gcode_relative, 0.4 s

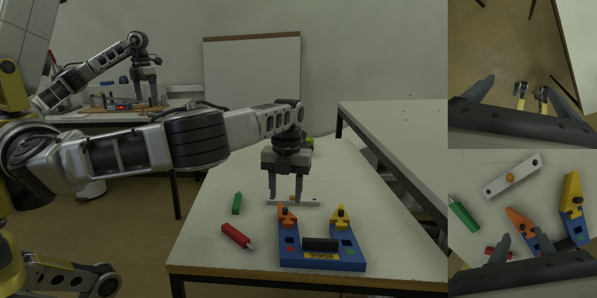R 491 -423 810, 0 0 -100, 41 -91 0, 50. L 481 206 991, 0 0 -100, 0 -100 0, 110. Base. Camera -28 -790 1169, 62 70 -35, 73 -68 -6

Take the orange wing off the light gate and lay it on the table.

T1 G91 G1 X0.2 Y0.1 Z-9.5
